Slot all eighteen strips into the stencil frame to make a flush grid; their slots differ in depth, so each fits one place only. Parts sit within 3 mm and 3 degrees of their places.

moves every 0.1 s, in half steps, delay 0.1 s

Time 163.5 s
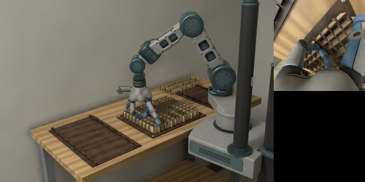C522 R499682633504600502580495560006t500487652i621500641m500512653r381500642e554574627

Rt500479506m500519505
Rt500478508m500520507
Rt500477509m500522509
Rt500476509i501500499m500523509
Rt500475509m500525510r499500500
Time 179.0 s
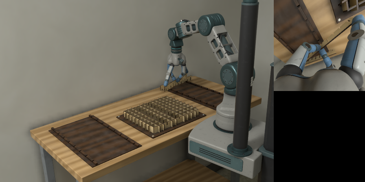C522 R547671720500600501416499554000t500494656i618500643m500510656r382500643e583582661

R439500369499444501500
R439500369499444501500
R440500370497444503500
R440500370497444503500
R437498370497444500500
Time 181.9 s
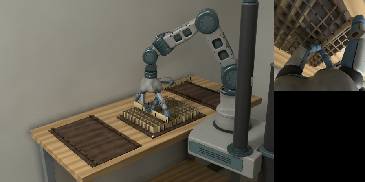C522 R509676640497600498420497440000t500494656i617500644m500510656r382500643e571572630

R500512500
R500512500
R500512500
R500514500
R500512500
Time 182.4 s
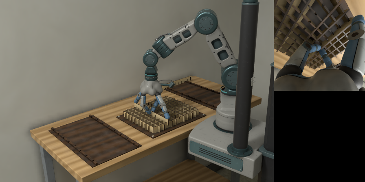C522 R509679640497600498420497440000t500494656i617500644m500510656r382500643e570573631

R500510500
R500510500
R500510500
R500510500
hold
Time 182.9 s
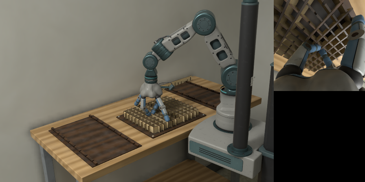C522 R509682640497600498420497440000t500494656i617500644m500510656r382500643e568574631

hold
Rt500521486i495500504m500466473r505500504
Rt500507496i498500501m500487493r502500501
R501498501t500499500i499500500m500501500r501500500
R501494501t500497500i499500500m500503500r501500500
R501486501t500495500m500505500
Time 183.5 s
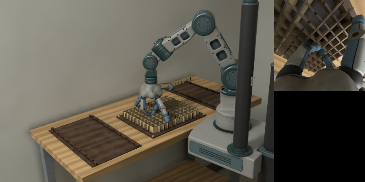C522 R509682640497600498420497440000t500493657i617500643m500511657r382500643e568574631

R500478500t500485500i503500498m500512499
R500468503t500485501i503500498m500511500r495500496
R503462511500504500500t500491501i503500498m500506501r494500496
R513466538500514500500i503500498m500501501r494500496
R524476566499526499500i503500498
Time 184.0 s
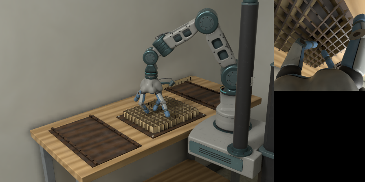C522 R510675641497600498419497441026t500478657i619500642m500523657r379500641e572572631

R536488597499540499500i504500497r499500499
R543496621501548499500
R548500630501550499500
R548500633501552499500e514518545
R547500631501554499500e510524549
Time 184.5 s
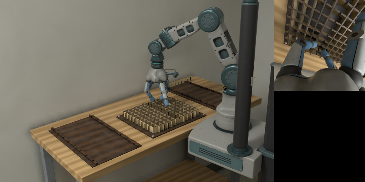C522 R520672668497600499403497474026t500478657i624500638m500522658r376500638e577572639

R550500631501554499500
R547500631501552499500
R546500633501552499500
R547500631501552499500
R548500633501552499500
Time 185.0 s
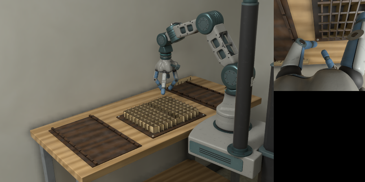C522 R533672704499600500403499523026t500478657i624500638m500522658r376500638e578579654

R547500631501552499500
R546502630501552499500
R543502624501548499500e490570575
R537504613501544499500e487582572
R530508589501534499500
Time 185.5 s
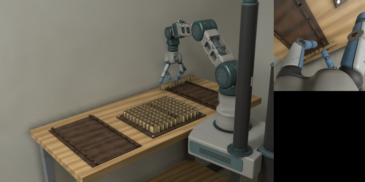C522 R546672738500600499425501566026t500478657i624500638m500522658r376500638e576593675

R519512561503524500500
R507514533503514500500
R503514514
R497512506
R497508503
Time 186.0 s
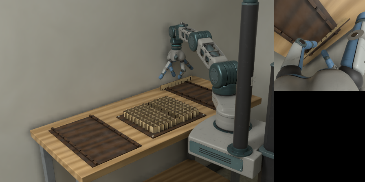C522 R552675753500600499440501580025t500478657i624500638m500521657r376500638e574607685

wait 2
Rm500503501
hold
R496504499t500505500m500497501
R496512499m500496500
R497520497t500505500m500495500
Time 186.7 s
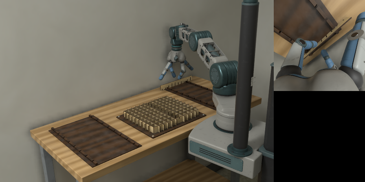C522 R552676753500600500440500580022t500479658i624500638m500520658r376500638e574607685

R500524497t500505500m500494500
R501526499t500505500m500495500
R500522500t500505500m500494500
R497514500t500505500m500494500
Rt500505500m500494500
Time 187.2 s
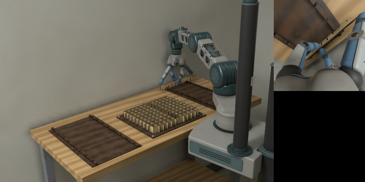C522 R552682753500600499440501580006t500487658i624500638m500512658r376500638e574609685

Rt500506500m500495500
R500500500t500511493i498500502m500482489r501500501
R500498500t500521484i495500504m500466473r504500504
R500488500t500529476i493500506m500456458r507500506
R500474500t500528478i493500506m500458460r507500506
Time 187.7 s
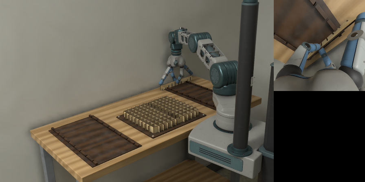C522 R552683753500600500439501580000t500491657i622500640m500508658r377500639e574609685

R501460499i493500505m500459461r507500505
R500452497i493500505r507500505
R499456490500504500500i493500505r507500505
R494468480500510500500
R487484451500522500500
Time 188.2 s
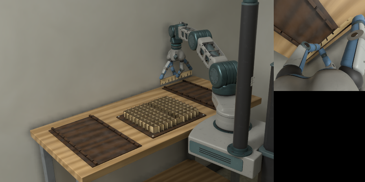C522 R551673752500600500440500580000t500492656i617500644m500507657r382500644e574605684

R480494421500536500500t500527479i493500505r507500505e520426443
R473496394501546501500e522420429
R469498378501552501500
R467498371500556500500
R466498370499556501500
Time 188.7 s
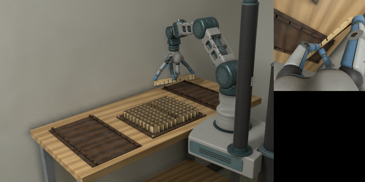C522 R545671730500600502471498596000t500491656i617500644m500507657r383500644e577586668

R467500371499556501500
R467500371499556501500
R464500371500556500500
R464500371500556500500
R466500373499556499500
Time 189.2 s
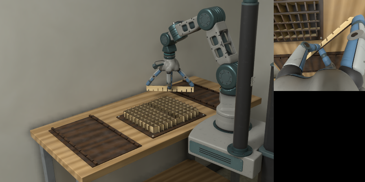C522 R536671696501600503524497597000t500491656i617500644m500507657r383500644e579572647

R466498373499556499500
R466500376499554499500e504488456
R469500384500550500500
R474500404500542500500
R477500427497532500500
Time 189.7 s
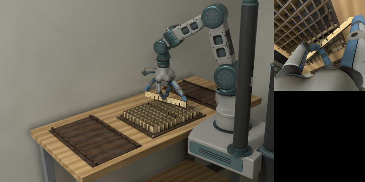C522 R528671663503600504568495573000t500491656i617500644m500507657r383500644e580567633

R486504455497520500500
R494508477499510499500
R497510492
R499510499
R501506501
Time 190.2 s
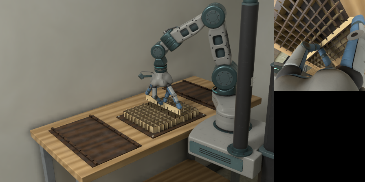C522 R524672651504600503580495560000t500491656i617500644m500507657r383500644e578566630

R501504501499500501500
hold
R500502500t500527480m500458460
hold
hold
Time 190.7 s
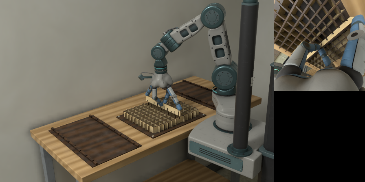C522 R524673651503600502580496560000t500491656i617500644m500507657r383500644e578567631

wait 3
R500502500501500499500
R500506500
R500508500501500499500
R500508500501500499500
R500510500
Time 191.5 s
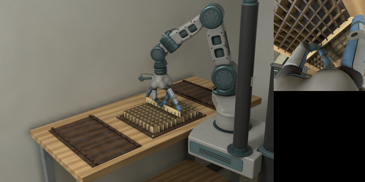C522 R524675652504600503580495560000t500491656i617500644m500507657r383500644e577567631

R500512500
R499512501
R500510500
R500510500
R500512500
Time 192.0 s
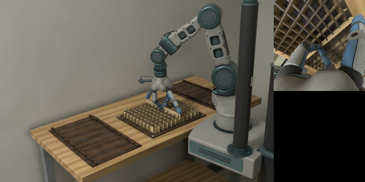C522 R524678652505600503580494560000t500491656i617500644m500507657r383500644e575567631

R500512500
R500510500
R500510500
R500512500
R500512500
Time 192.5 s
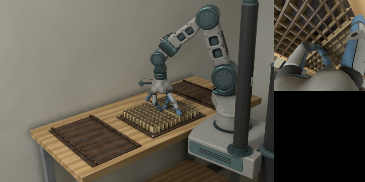C522 R524681652505600503580494560000t500491656i617500644m500507657r383500644e573568632

R500508500t500526481m500458459
R500506500
hold
hold
R500502500t500520487i495500504m500465471r505500504
Rt500507496i498500501m500487492r502500501
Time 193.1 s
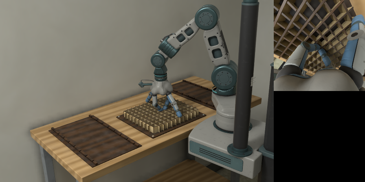C522 R524682652504600503580495560000t500491656i617500644m500507657r382500644e572568632

R499498499t500499500i499500500m500501500r501500500
R499494499t500497500i499500500m500503500r501500500
R499486499t500495500m500505500r501500501
R500474500t500481500i503500499m500519499r498500499
R500456500t500474501i505500496m500526499r496500497
R500438500t500482501i505500496m500520500r494500496
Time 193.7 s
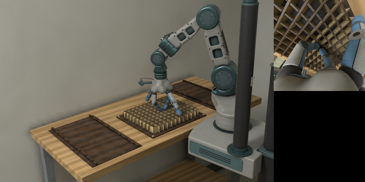C522 R524679652504600503580495560013t500483657i618500643m500515658r382500643e574568631

R500424500i504500497m500510500
R500414500r497500497
R500414500
R500420500i501500499
R500438500
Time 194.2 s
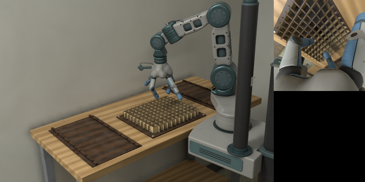C522 R524659651504600504580495560050t500465657i623500639m500534658r376500638e584565628

R500456500
R500474500
R499486501
hold
hold
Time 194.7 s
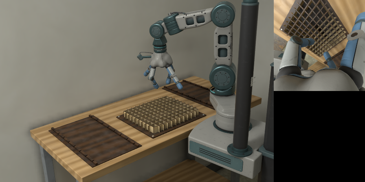C522 R524648651504600503580495560050t500465657i624500638m500534658r376500638e587565626

hold
hold
hold
hold
hold
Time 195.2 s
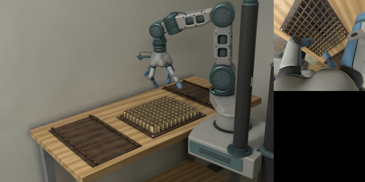C522 R524648652504600503580494560050t500465657i624500638m500534658r376500638e587565626

hold
hold
hold
hold
hold
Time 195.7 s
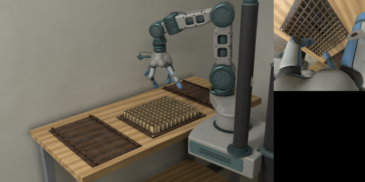C522 R524648652505600503580494560050t500465657i624500638m500534658r376500638e587565626

done
